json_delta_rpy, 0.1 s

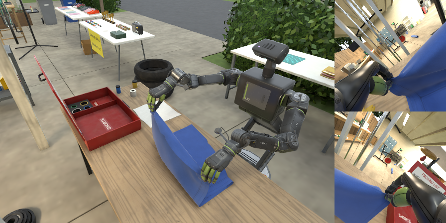R 731 -234 272, 38 -3 -92, 92 -5 38, 0, tips 17 40 125, 22 54 127, 9 52 126, -13 47 121, -28 49 110. L 764 183 159, 38 -2 -93, -92 5 -38, 0, tips 12 -51 119, 21 -57 126, 4 -59 126, -12 -50 122, -28 -52 109. Base. Camera 1242 499 890, -52 -63 -58, -77 64 0

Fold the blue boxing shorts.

{"right": {"position": {"x": -13.1, "y": 1.1, "z": 0.3}, "rotation": {"roll": -0.3, "pitch": -1.3, "yaw": -0.1}}, "left": {"position": {"x": -6.2, "y": 0.5, "z": 0.0}, "rotation": {"roll": 0.0, "pitch": -1.3, "yaw": -0.4}}}
